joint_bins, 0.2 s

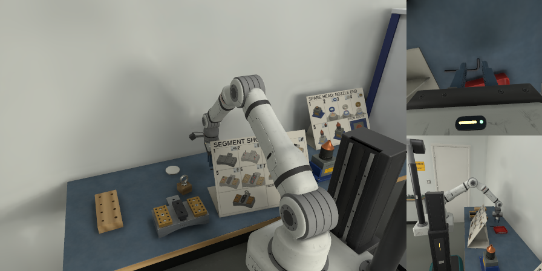R joints 97 53 81 0 45 -79, -15 -632 55, 0 -1 -100, -32 -95 1, 30. Torso joints 588. Base. Camera 543 343 806, -41 -78 -47, -88 47 0

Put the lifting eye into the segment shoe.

120 119 137 126 128 123 70 128 128 128 128
